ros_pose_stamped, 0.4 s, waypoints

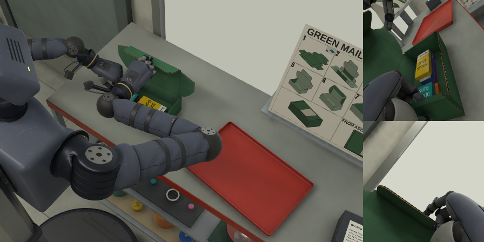R 510 -12 203, 69 5 -72, 72 5 70, 42, tips 15 8 124, 15 86 125, 6 43 74, -10 40 66, -21 39 59. L 476 106 42, 7 -19 -98, -31 93 -20, 0, tips 14 -34 123, 17 -53 123, 6 -46 63, -10 -43 56, -22 -42 51. Base. Camera -230 -676 1370, 46 32 -83, 58 -81 1
right_pose: {position: {x: 0.5100, y: -0.0118, z: 0.2025}, orientation: {x: 0.632, y: 0.678, z: 0.276, w: 0.254}}
right_gripper: {position: 0.0418}
right_thumb: {thumb_x: 0.0148, thumb_y: 0.0080, thumb_z: 0.1242}
right_index: {index_x: 0.0146, index_y: 0.0863, index_z: 0.1254}
right_middle: {middle_x: 0.0065, middle_y: 0.0435, middle_z: 0.0742}
right_ring: {ring_x: -0.0103, ring_y: 0.0397, ring_z: 0.0660}
right_little: {little_x: -0.0215, little_y: 0.0389, little_z: 0.0595}
left_pose: {position: {x: 0.4757, y: 0.1063, z: 0.0421}, orientation: {x: -0.161, y: 0.982, z: -0.101, w: 0.017}}
left_gripper: {position: 0.0000}
left_thumb: {thumb_x: 0.0137, thumb_y: -0.0343, thumb_z: 0.1234}
left_index: {index_x: 0.0172, index_y: -0.0526, index_z: 0.1234}
left_middle: {middle_x: 0.0063, middle_y: -0.0458, middle_z: 0.0627}
left_ring: {ring_x: -0.0100, ring_y: -0.0432, ring_z: 0.0558}
left_little: {little_x: -0.0217, little_y: -0.0415, little_z: 0.0509}
base: {forward: 0.0000, left: 0.0000, turn_left: 0.000}

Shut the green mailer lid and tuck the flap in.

right_pose: {position: {x: 0.4790, y: -0.0427, z: 0.2159}, orientation: {x: 0.560, y: 0.737, z: 0.302, w: 0.227}}
right_gripper: {position: 0.0461}
right_thumb: {thumb_x: 0.0148, thumb_y: 0.0050, thumb_z: 0.1242}
right_index: {index_x: 0.0146, index_y: 0.0888, index_z: 0.1254}
right_middle: {middle_x: 0.0065, middle_y: 0.0435, middle_z: 0.0743}
right_ring: {ring_x: -0.0104, ring_y: 0.0397, ring_z: 0.0662}
right_little: {little_x: -0.0210, little_y: 0.0390, little_z: 0.0589}
left_pose: {position: {x: 0.4753, y: 0.1067, z: 0.0488}, orientation: {x: -0.162, y: 0.982, z: -0.101, w: 0.015}}
left_gripper: {position: 0.0030}
left_thumb: {thumb_x: 0.0133, thumb_y: -0.0318, thumb_z: 0.1236}
left_index: {index_x: 0.0166, index_y: -0.0551, index_z: 0.1235}
left_middle: {middle_x: 0.0062, middle_y: -0.0458, middle_z: 0.0632}
left_ring: {ring_x: -0.0101, ring_y: -0.0435, ring_z: 0.0556}
left_little: {little_x: -0.0213, little_y: -0.0415, little_z: 0.0509}
